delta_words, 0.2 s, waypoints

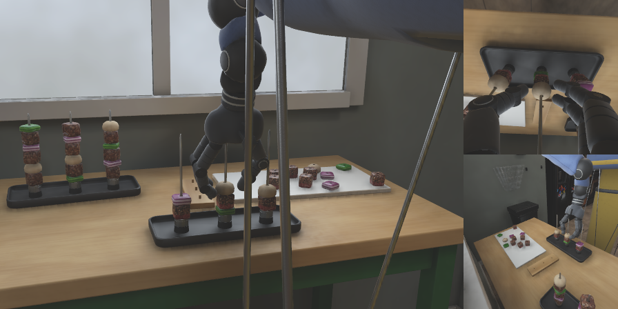R -4 313 941, -10 95 31, -96 0 -29, 46, tips 0 -35 177, 15 33 178, -15 34 178. Camera 414, 0 26 97, 100 -2 0

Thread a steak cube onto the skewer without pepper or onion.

R right 3 up 14 near 10 open 1t500499500i500501500m500500500
